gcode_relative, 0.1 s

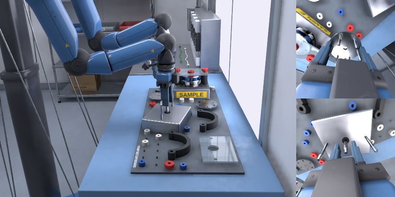R 488 -92 107, 0 -1 -100, -31 -95 1, 32. L 476 120 157, -1 0 -100, -87 -48 1, 78. Base. Camera 509 -1213 560, -8 93 -37, 100 6 -5

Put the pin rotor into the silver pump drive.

T1 G91 G1 X-0.6 Y0.1 Z-7.7
T2 G91 G1 X0.0 Y0.0 Z0.0 A0.0 B0.0 C0.0 S69.0
